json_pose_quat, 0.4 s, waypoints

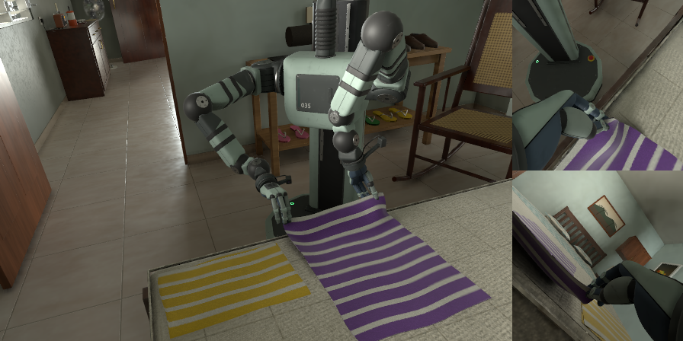R 485 39 57, 46 48 -75, 53 52 67, 0, tips 13 36 105, 19 44 106, 5 45 107, -10 38 102. L 287 236 59, 28 66 -70, 69 36 62, 0, tips 12 -33 104, 18 -41 105, 3 -40 105, -11 -39 103. Camera 1214 375 636, -77 -44 -47, -47 88 -7
{"right": {"position": [0.485, 0.039, 0.057], "rotation": [0.128, 0.359, 0.863, 0.333], "gripper": 0.000, "thumb": [0.013, 0.036, 0.105], "index": [0.019, 0.044, 0.106], "middle": [0.005, 0.045, 0.107], "ring": [-0.010, 0.038, 0.102]}, "left": {"position": [0.287, 0.236, 0.059], "rotation": [0.021, -0.411, -0.825, -0.387], "gripper": 0.000, "thumb": [0.012, -0.033, 0.104], "index": [0.018, -0.041, 0.105], "middle": [0.003, -0.040, 0.105], "ring": [-0.011, -0.039, 0.103]}}

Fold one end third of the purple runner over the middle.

{"right": {"position": [0.498, 0.057, 0.147], "rotation": [0.103, 0.366, 0.885, 0.268], "thumb": [0.019, 0.078, 0.078], "index": [0.015, 0.019, 0.092], "middle": [0.004, 0.030, 0.097]}, "left": {"position": [0.300, 0.254, 0.149], "rotation": [0.037, -0.399, -0.861, -0.314], "thumb": [0.019, -0.072, 0.078], "index": [0.015, -0.018, 0.091], "middle": [0.005, -0.027, 0.097]}}
